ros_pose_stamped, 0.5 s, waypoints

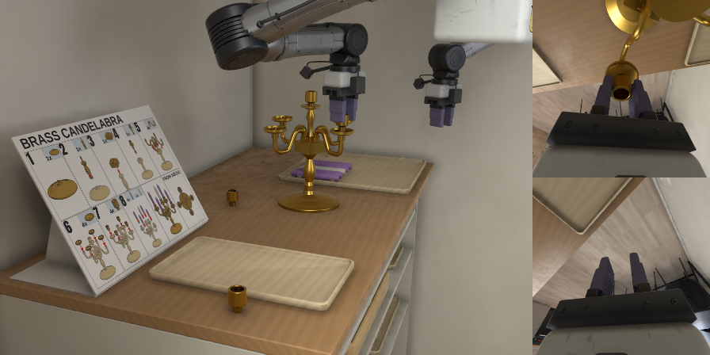R 315 -289 1049, 0 0 -100, -8 -100 0, 28. L 338 98 1102, 0 0 -100, 6 -100 0, 28. Base. Camera -547 1145 1321, 71 -65 -26, -67 -74 1
right_pose: {position: {x: 0.3145, y: -0.2892, z: 1.0488}, orientation: {x: -0.999, y: 0.040, z: -0.002, w: 0.001}}
right_gripper: {position: 0.0279}
left_pose: {position: {x: 0.3383, y: 0.0979, z: 1.1022}, orientation: {x: -0.999, y: -0.032, z: -0.002, w: 0.001}}
left_gripper: {position: 0.0285}
base: {forward: 0.0000, left: 0.0000, turn_left: 0.000}

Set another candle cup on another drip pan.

right_pose: {position: {x: 0.3147, y: -0.2896, z: 1.0491}, orientation: {x: -0.999, y: 0.041, z: -0.002, w: 0.001}}
left_pose: {position: {x: 0.3397, y: 0.0976, z: 1.1009}, orientation: {x: -0.847, y: 0.532, z: 0.001, w: -0.003}}
left_gripper: {position: 0.0014}
base: {forward: 0.0000, left: 0.0001, turn_left: 0.000}
